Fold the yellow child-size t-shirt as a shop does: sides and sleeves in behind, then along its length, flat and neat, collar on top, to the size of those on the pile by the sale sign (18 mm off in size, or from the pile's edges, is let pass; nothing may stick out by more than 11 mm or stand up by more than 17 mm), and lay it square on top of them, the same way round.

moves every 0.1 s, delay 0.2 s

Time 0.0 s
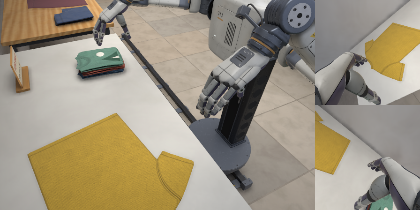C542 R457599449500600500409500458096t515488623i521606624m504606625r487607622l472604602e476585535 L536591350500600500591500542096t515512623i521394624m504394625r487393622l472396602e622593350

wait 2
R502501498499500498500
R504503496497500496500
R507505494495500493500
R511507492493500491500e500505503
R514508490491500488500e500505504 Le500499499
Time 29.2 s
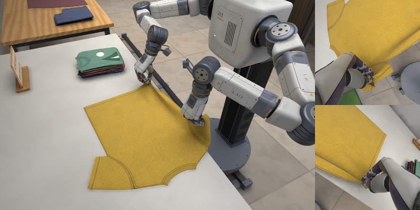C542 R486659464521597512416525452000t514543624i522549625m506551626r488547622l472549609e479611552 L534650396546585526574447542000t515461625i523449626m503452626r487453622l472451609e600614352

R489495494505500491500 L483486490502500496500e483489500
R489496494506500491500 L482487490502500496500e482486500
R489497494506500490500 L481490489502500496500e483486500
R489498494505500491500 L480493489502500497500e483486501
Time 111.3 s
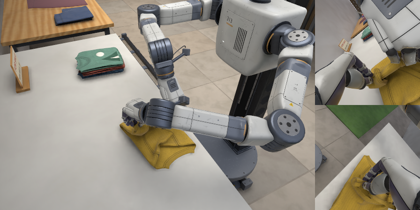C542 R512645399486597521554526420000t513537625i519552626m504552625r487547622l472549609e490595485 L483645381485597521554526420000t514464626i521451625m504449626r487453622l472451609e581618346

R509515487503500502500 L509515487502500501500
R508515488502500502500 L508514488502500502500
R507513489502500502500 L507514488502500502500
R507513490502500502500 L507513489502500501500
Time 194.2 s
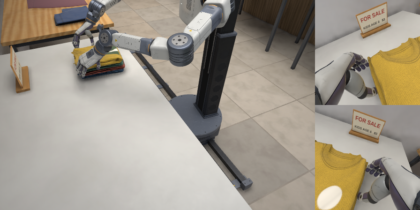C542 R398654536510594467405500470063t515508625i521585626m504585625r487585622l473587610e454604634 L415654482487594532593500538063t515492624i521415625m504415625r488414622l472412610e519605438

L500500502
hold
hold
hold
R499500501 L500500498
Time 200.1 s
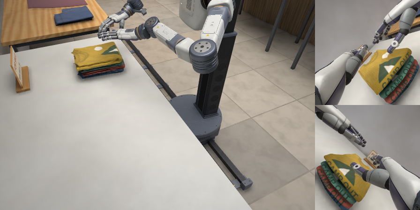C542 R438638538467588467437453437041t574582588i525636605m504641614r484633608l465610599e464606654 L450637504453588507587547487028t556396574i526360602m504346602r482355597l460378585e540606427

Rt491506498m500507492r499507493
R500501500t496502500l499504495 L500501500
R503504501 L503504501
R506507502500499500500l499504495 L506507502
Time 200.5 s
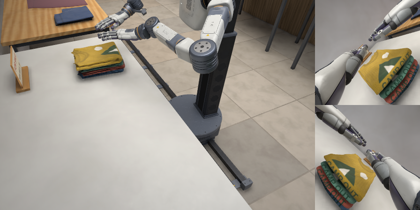C542 R438638538467588467438453437029t557603575i526643597m504652603r482644598l461619590e464606654 L450638504453588507587547487028t556396574i526360601m504346602r482355597l460378585e540606427

R508511504t501499500 L508511503500501500500
R510513505500499500500t501499500 L510513504
R512516505500499500500t499500500 L512516505500501500500
R513517505 L512517505500501500500
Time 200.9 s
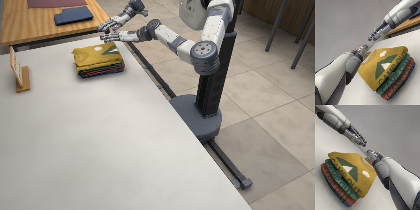C542 R441641539468588466438453437030t556604574i526644597m504653602r482645597l461620589e465608655 L452641505453588508587547486028t556396574i526360601m504346602r482355597l460378585e541607428

R512518505500499500500t499501500 L512518505500502500500
R512519505500498500500 L512518505
R511519504500498500500 L512519505500501500500
R509519504e506507505 L510519504500501500500
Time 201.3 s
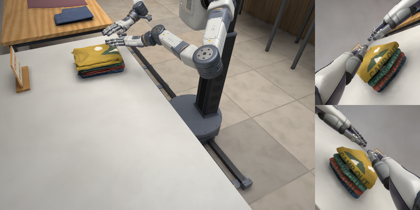C542 R447649542468588465440453436029t556604574i526644597m504653602r482645597l461620589e469613658 L458649508453588508587547484028t556396574i526360601m504346602r482355597l460378585e545613428

R506519503500499500500t501500500e505506503 L507520502500502500500
R504518502500498500500e505506501 L503518501
R502518501e504506501 L501517501
R501517500t499500500 L500516500
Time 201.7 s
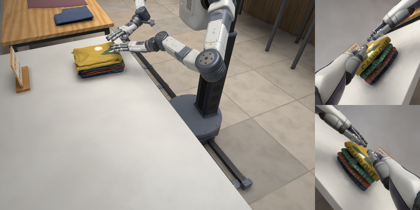C542 R450656543469588465441453435030t557604574i526644597m504653602r482645597l461620588e471615659 L461656509453588509586547482028t556396574i526360601m504346602r482355597l460378585e548616429

R500515500 L500515500e500503502
R500514500t498501500 L500514500e499503502
R500513500 L500513500e501505502
R500511500t499500500 L501512500
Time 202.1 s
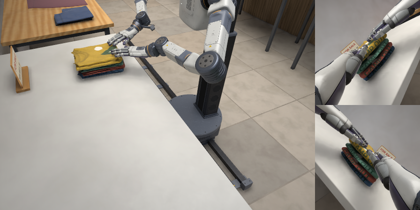C542 R450663543469588465441453434030t557603574i526644597m504653602r482645597l461620588e473619659 L461663509453588509586548482028t556396574i526360601m504346602r482355597l460378585e549619430

R500509500t499500500 L500509500
R500508500t501500500 L500508500
R500506500t501500500l499502497 L500506500i500501500
R500505500l499503496 L500505500i501497495
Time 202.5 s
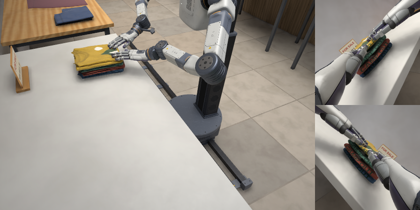C542 R450667543469588465441453434029t555604574i526644596m504653602r482645597l461621588e474620659 L461667509453588510586548482028t556396574i526359600m504346602r482355597l460378585e549621431

Li501497495
Rt501500500i500499501l499503495 Li501499498
Rl499501498 Li501499497r500501501
Ri501499501r500499501l499501497 Li501499496
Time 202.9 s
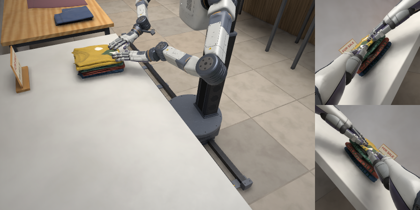C542 R450669543469588464442452434030t557604574i526644596m504654601r482645597l460622586e475622658 L461668509453588510586548483029t556396574i526358599m504346602r482354597l460377585e550622431

Ri501499501m501499501l499501497
Rt498500500m501499502l500501496 Li501497493
Rl499502494 Li501497495
Ri500499502r501499501l499504492 Li500500501m500501501
Rl500501498 Li499503505
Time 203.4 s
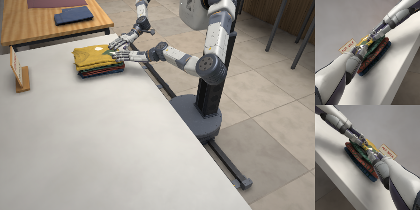C542 R450669543469588464442452434030t556604574i527644596m505654601r482645597l460623585e475622658 L461669509453588509586548483031t556396574i527355593m504346601r482355597l460377585e550622431

Ri500498502r500499502l501499503 Li499504506
Ri500499500l501498504 Li499502503l501500500
Rt500501500l500498503 Lm500501501
Ri500499501l500499503 Li500499500
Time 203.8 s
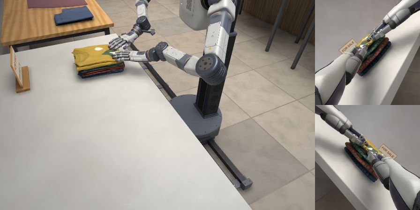C542 R450669543469588464442452434030t555604574i527643597m505654602r483645597l460624582e475622659 L461669509453588509586548482030t556396574i527357596m504346602r482355597l460377585e550622431

Rr500499501l500499502 Lr501501502
hold
Rt501499500i499498502m500498501 Li500501501
Rr500499501l500499500 Lr500502501l499500500
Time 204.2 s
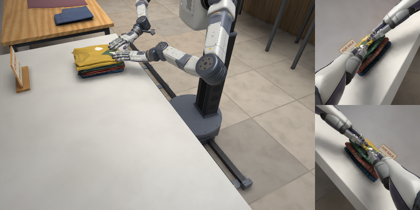C542 R450669543469588464442452434029t555604574i527644597m505654602r483645598l460623586e475622659 L461669509453588509586548482030t556396574i527356596m504346602r482354597l461377585e550622431

Rt500500501l500502497 Li500501501
Ri500499501l499503495 Lr500501500
Rl499503494
Ri500500501r500499500l499503495 Lm501501501
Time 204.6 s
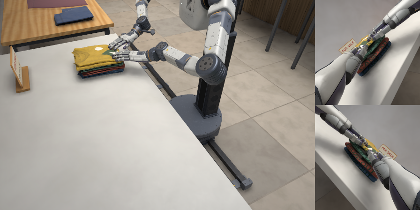C542 R450668543468588464442452434029t556604574i527643597m505653602r483645598l461620588e475622659 L461669509453588509586548483030t556396574i527356597m504347602r483356598l460377585e550622431

Rm499499502l500500497
Rl500500497
Rl500501497
Rm500499502l500502499
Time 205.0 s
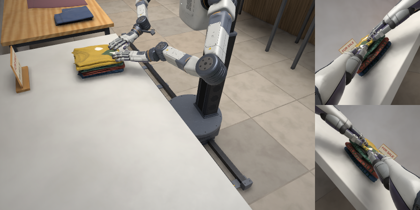C542 R450669543469588464442452434030t555604575i527644597m504653602r483645597l460623585e475622659 L461669509453588509586548482030t556396574i527357597m505347602r483355597l460377584e550622431

Lm500501501
Ri499499501r499499502l500499503
Rm500499501
Rm501500500
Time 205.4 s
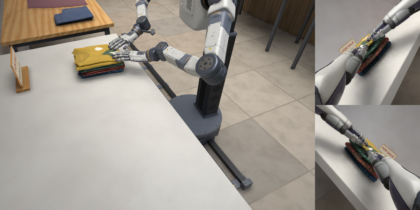C542 R450669543469588464442452434030t555604575i527644597m504654602r483645597l460624583e475622659 L461669509453588509586548482030t556396574i527357597m504347602r483355597l460377585e550622431

R499502500l500501499 L499502500r499500501
Ri500498500m500499501r500499501
R499503500m500499501 L500502500
Rm500499501 L500502499500501499500
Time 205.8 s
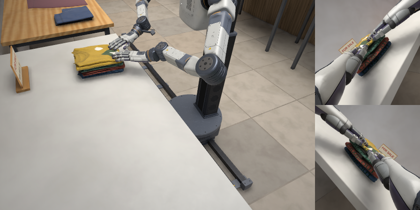C542 R450669543469588464442452434030t555604575i526644597m504654601r482645598l460624584e475622659 L461669509453588509586548482030t556396574i527356597m504347602r482354597l460377584e550622431

R500502500i500499501m500498501 L500502499r500502502
R501502499501501499500i500499502
R502502499i500499503 L501502500l501500501
R503502500m500498502 L502502499500501499500
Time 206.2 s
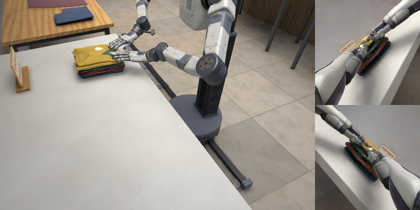C542 R450669543468588464442452434030t555604575i526643596m504654601r482645597l460625583e475622659 L461669509453588510586548482030t556396574i527356597m504346601r482355597l460377584e550622431

Ri501498503 Ll501501501
Rm501498503 Ll500501500
Rr501498502 Lm501502502
Ll500501500
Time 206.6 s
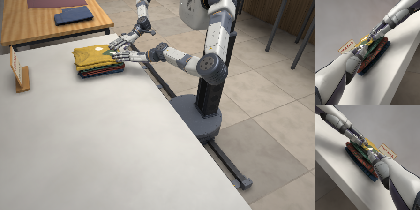C542 R451669543468588465441452435030t555604575i526644596m504654601r482645597l460625583e475622658 L462669509453588510586548481030t556396574i527356596m504346601r482355597l461377585e551622431

Ri501497503 Lr501502502l500500501
hold
R501504500m501498503r501498503 L500503500m500502503
R501505500 L500504500i500501502l500501501
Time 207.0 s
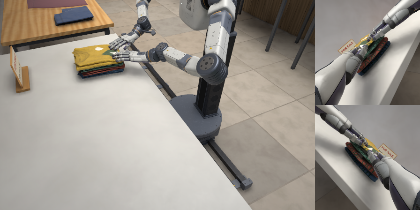C542 R451669543468588464441452435030t555604575i526643597m504654601r482645597l460625583e475622658 L462669509453588510586548481030t556396574i527356596m504347601r482355597l460377585e551622431

R501505500m501497503 L501505500
R500505499501500499500 Li500502502
L500504500i500501500
Rm501497504 Lr500503503
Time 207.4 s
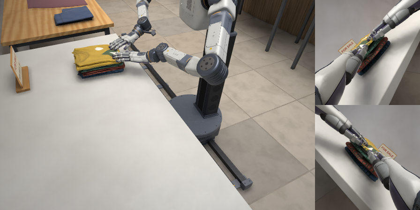C542 R451669543468588464441452435030t555604575i526644596m504654601r482646597l460625583e475623658 L462669509453588510585548481031t556396574i527356596m504346601r482355597l460377585e551622431

hold
Li501500499m501503503
R501504500i502497504m501496504 Li501500499
R502504500r501497504 L501504500i501500498r501502503
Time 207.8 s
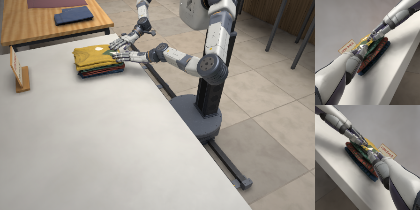C542 R451669543467587464441451436030t555604575i526644596m504654602r482646597l460625583e475623658 L462669509452587510585549481030t556396574i527356597m504347602r482355597l460377585e551622431

R502504500502500499500 L502504500i501500498
R503504500r501496504 Li501499496
Rr501498501 L502504499500501498500i501498495
R503504500501500498500r501498501 L502503500i501498494
Rm500496504r501497503 Li500500498m501503504r501503504
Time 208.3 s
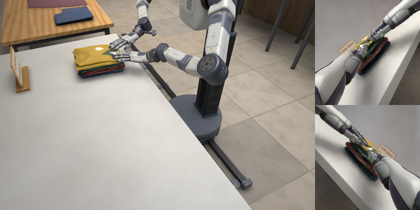C542 R451669543467587464441451436030t555604575i527644597m505653602r482645598l460625583e476624658 L462669509452587510585549481030t556396574i527355596m504346601r482355597l460377585e551622431

Ri501496504 Li499503504
R502503500 Li499503506r500504504
Rl500499500 Lm501504505r500502502
L501503500i499502504r500502502l500501500
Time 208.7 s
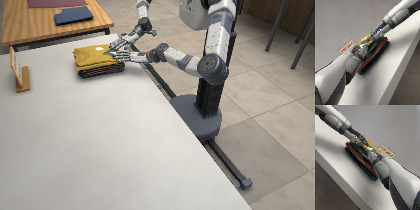C542 R451669543467587464440451436029t555604575i527643597m504653602r483645597l460625583e476624658 L462669509453588510585548480031t556396574i527356594m504346601r482354597l460377585e551622431

Rl500499501 Li500501502m501504504r501504503
Rl500499502 Lr501504504
Rm501497504 Lm501503503
Rl500499501 Lm501504504l500501501
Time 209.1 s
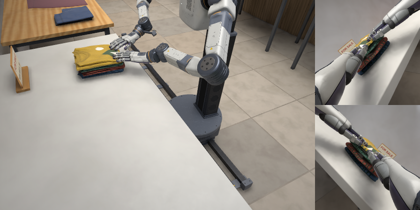C542 R452669543467587464440451436029t555604575i527643597m504653602r482645597l460624584e476624658 L462669509453587510585548480030t556396574i527356596m504346602r482355597l460378585e551622431

Lm501504504
R501500500 L501499500l500501502
R501496500i500497503r500497504 L501495500l500500501
R501490500 L500489500i499501502
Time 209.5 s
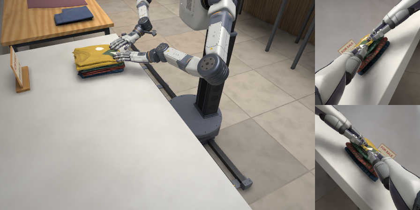C542 R452669543467587464440451436029t555604575i527643597m504653602r483645597l460623585e476624658 L462669509453587511585548480030t556396574i527356596m504347602r482355597l460378585e551622431

R500484500i500499501 L500483500i500501500
R498480500m500499501r500499501 L499479500i500500499m500500501l500499499
R498478500i500502498m500502498r500502498e492487500 L498479500500499500500i500499499m499497497r499498498
R496478499i500502498m499503497r500503497e491486499 L496478499500498500500i500499499r499497497e492488497
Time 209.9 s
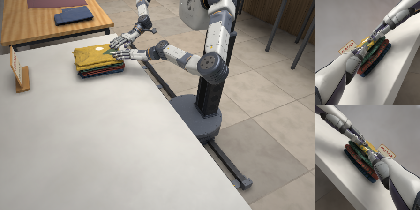C542 R452664543468588465440453436027t555604575i527641600m505650606r483642601l460623585e474621658 L462664509454588511586547480027t556396574i527358598m505350605r483358600l460378586e550619429

R493478498501501500500i500502498r500502497 L494478497
R490478497m500501498 L491478496500498500500
R488478497500501500500m500501498 L489479495500498500500
R486480497m500500499r500501499 L488480495500498500500
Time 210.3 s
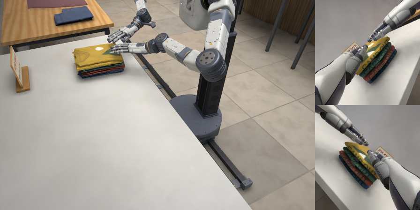C542 R450656543468588466440453436029t555604575i527643598m504653603r482645598l460623585e471617658 L461656508454588510586547482029t556396574i527357597m504347603r482356598l460377585e548615428

R484482496500501500500 L486482494500498500500
R483484496 L486485494500498500500
R485487496500501500500 L486488494500498500500
R487490496 L488490494
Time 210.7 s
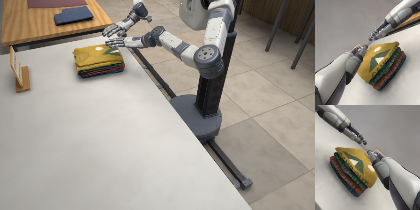C542 R443647541468588466438453437029t555604575i527643597m504653602r482645597l460623585e467611656 L455647506454588508587547485029t556396574i527357597m504347602r482355598l460377585e544610428

R489492497 L490492496500499500500
R494495498 L494495497
hold
hold
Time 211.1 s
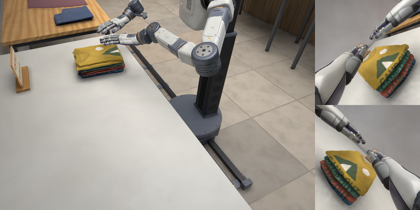C542 R438643540467588467438453437029t555604575i527643597m504653602r482645597l460623585e466609655 L450643503453588507587547487029t556396574i527357597m504347602r482355598l460377585e542608428

hold
R493501503500497500500 L497501494500503500500
R487501506501494500500 L493501488499506499500
R483501508501492499500e502482513 L490501484499508498500
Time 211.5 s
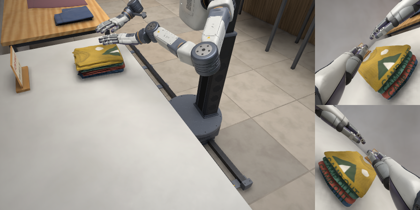C542 R438642539467588466438453437029t555604575i527643597m504653602r482645597l460623585e466609655 L450642503453588508587547486029t556396574i527357597m504347602r482355598l460377585e542608428

R482501508501491499500 L489500483499509498500
R480501509502490499500 L488501481499511499500e505478493
R479501509502489499500 L488502480499512499500
R478502509502488499500 L488502480500512498500
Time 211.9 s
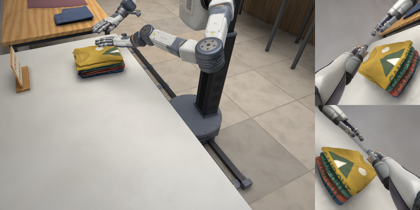C542 R431643543472589464446455429029t555604575i527643597m504653602r482645597l460623585e466603659 L446643497457589511586545475029t556396574i527357597m504347602r482355598l460377585e545603425

R479503509502487499500 L488502481500512498500
R481502507501489499500 L489502484499511498500
R485502504500491499500 L491502488500509499500
R488503503501491499500 L492502490500508499500
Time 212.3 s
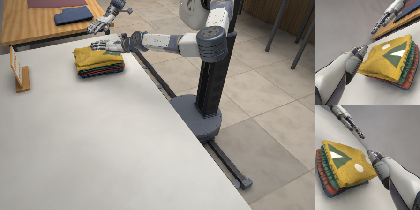C542 R422644546480591463459458419029t555604575i527643597m504653602r482645597l460623585e465592661 L441644489461590518581543459029t556396574i527357597m504347602r482355598l460377585e544591423

R489503501501492499500 L491503489500508499500
R486502504501493500500 L491502487499507499500
R484501508502493500500e491451463 L491501486498507499500e476461520
R484500509502493500500e496478479 L493502488498508498500e483482513
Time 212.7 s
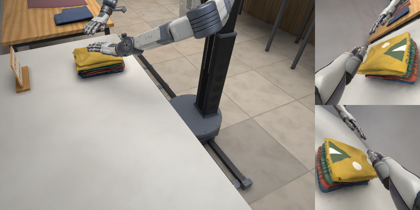C542 R417645547486591461471459414029t555604575i527643597m504653602r482645597l460623585e458566648 L437645484465591522575542449029t556396574i527357597m504347602r482355598l460377585e532566429

R485504506502490499500e494498486 L492504487499510498500e484492512
R482507505503487499500e492505483 L489506486499513497500e480500512
R480508504504485498500e490507477 L486508486498515497500e477506513
R481509503503484498500e489510475 L486509487498516497500e476511514
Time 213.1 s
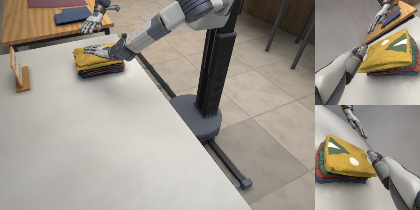C542 R410646550491592462484461409029t555604575i527643597m504653602r482645597l460623585e456562640 L433646478470592526567539437029t556396574i527357597m504347602r482355598l460377585e524562434

R482508502503485499500e489515475 L487508488498515497500e476514514
R483508501503486499500e490520477 L487507490499514498500e478519513
R484509499502488500500e491523479 L488509493499512499500e481523511
R484511498501491500500e492526481 L487511493498509499500e484525510
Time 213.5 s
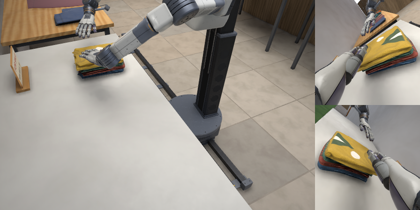C542 R403649551500594465501465406029t555604575i527643597m504653602r482645597l460623585e452565632 L429649473479594528555535424029t556396574i527357597m504347602r482355598l460377585e517565439

R485513498501493500500e494528481 L488514493498507499500e485527509
R486515498502493500500e495530480 L489515494499507499500e484530512
R489514498502493501500e497527479 L491514496499507499500e485526513
R492514498501493501500e498526480 L494514498499507500500e488524514
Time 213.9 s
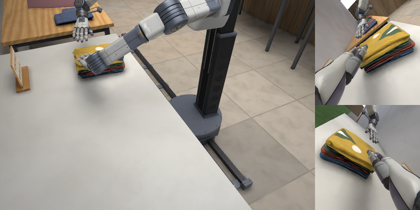C542 R396655551506595468515467407029t555604575i527643597m504653602r482645597l460623585e449579622 L423655470485595529543532416029t556396574i527357597m504347602r482355598l460377585e508579445

R496512499501496500500e499520487 L497513499499504500500e493519509
R499511500e500514494 L499510500e497513503
R500509500e501509498 L500508500e500509500
R501509500e501508499 L501508500500500500500e500508500
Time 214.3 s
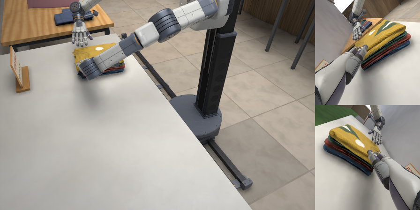C542 R394660550508595470522469407029t555604575i527643597m504653602r482645597l460623585e448587616 L422660470488595529538531413029t556396574i527357597m504347602r482355598l460377585e504586448

R500507500e501508500 L500508499e500509500
R500507500e501508501 L500507500e500508500
R500506500e501508500 L500506500e499507500
R500504500e501506500 L500505500e500506500
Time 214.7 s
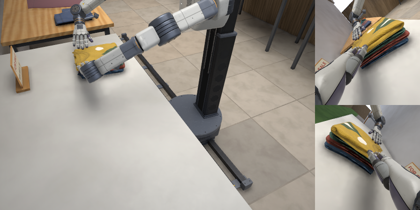C542 R394663550508595470521469407029t555604575i527643597m504653602r482645597l460623585e449592616 L422663470488595529538531413030t556396574i527357597m504347602r482355598l460377585e504591449

R500503500 L500503500e500505500
hold
hold
Rm500500501
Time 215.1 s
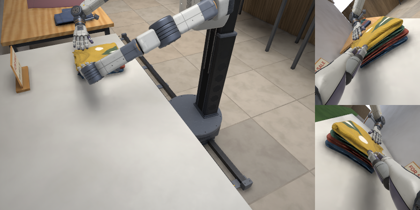C542 R394665550507595470521469407030t555604575i527643597m504654601r482645597l460623585e449593616 L422665470488595529538531413030t556396574i527356596m504347602r482355597l460377585e505593449

hold
L499501499r501500500
R499500499 L498501498i500500501
R499501498m500499501e501504500 L497500497
R499501497e501506499 L497500497r500501501e499506502
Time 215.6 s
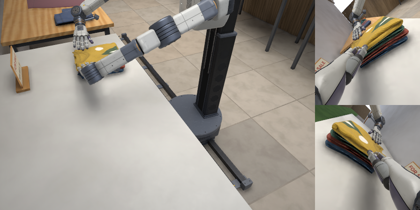C542 R394665550507595470521469407030t555604575i527643597m504654602r482645597l460623585e449593616 L422665469488595529538532413030t556396574i527356596m504346602r483355597l460377585e504593449

Rm500499501 L498501498i500500499e500507501
R499501499 L498501497
R499501499m500499501
L499501499
